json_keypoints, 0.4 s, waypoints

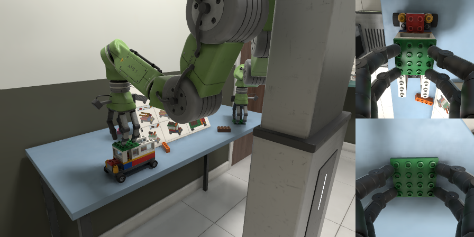R 361 -532 19, 0 -1 -100, -70 71 -1, 52, tips 18 -34 147, 18 34 146, -18 34 147, -18 -34 147. L 345 194 129, -1 1 -100, 100 1 -1, 34, tips 18 24 146, 18 -26 149, -18 -27 149, -18 23 148. Base. Camera -265 538 413, 69 -66 -31, -69 -72 0
{"right": {"points": [361.0, -531.3, 138.9, 386.5, -557.7, 19.1, 335.9, -506.7, 18.6], "thumb": [18.2, -33.8, 146.6], "index": [18.4, 34.1, 146.5], "middle": [-18.4, 34.4, 146.6], "ring": [-18.4, -33.8, 146.5]}, "left": {"points": [345.6, 193.8, 249.3, 372.0, 194.7, 129.2, 317.9, 194.2, 129.5], "thumb": [18.2, 23.7, 146.4], "index": [18.4, -26.4, 148.6], "middle": [-18.4, -27.3, 148.6], "ring": [-18.4, 23.0, 147.8]}, "base": [0.0, 0.0, 0.000]}

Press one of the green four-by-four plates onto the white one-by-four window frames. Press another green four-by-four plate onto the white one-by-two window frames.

{"right": {"points": [360.8, -530.7, 136.5, 385.6, -556.1, 16.6, 336.0, -506.2, 16.4], "thumb": [17.9, -33.2, 146.6], "index": [18.4, 32.8, 146.2], "middle": [-18.4, 33.5, 146.6], "ring": [-18.4, -34.2, 146.9]}, "left": {"points": [352.2, 193.3, 262.2, 379.1, 201.2, 142.1, 324.4, 187.1, 142.2], "thumb": [18.2, 26.7, 146.4], "index": [18.4, -26.8, 146.6], "middle": [-18.4, -25.9, 146.5], "ring": [-18.4, 25.6, 146.6]}, "base": [-0.1, 0.1, 0.000]}
